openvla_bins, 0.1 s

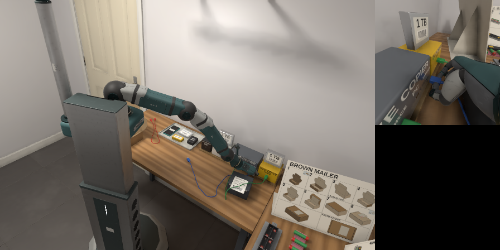R 382 288 1395, 31 45 84, 79 37 -49, 5, tips 18 34 106, 18 61 108, 6 45 63. Base. Camera 1005, 6 -84 -54

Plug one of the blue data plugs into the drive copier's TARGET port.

128 128 129 128 128 128 0 128 128 128 128 128 128 128 128 128 128 128 128
